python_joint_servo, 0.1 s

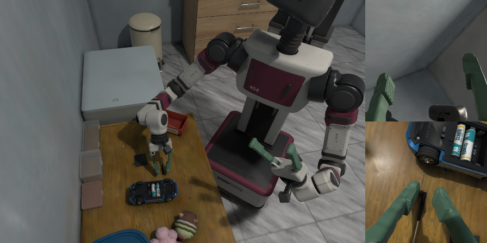R joints 7 34 97 -126 76 -36, 444 -234 35, 41 36 -84, 67 -75 0, 21. L joints 8 20 126 145 -40 38, 390 87 383, 18 -66 73, 22 75 62, 100. Torso joints 357. Camera 827 75 909, -56 -33 -76, -53 84 3
right.servo_j([0.125, 0.599, 1.696, -2.194, 1.321, -0.625])
right.gripper.move(0.021)
left.servo_j([0.148, 0.349, 2.202, 2.528, -0.699, 0.658])
left.gripper.move(0.100)
torso.move(0.357)

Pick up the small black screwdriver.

right.servo_j([0.116, 0.580, 1.669, -2.205, 1.299, -0.654])
right.gripper.move(0.012)
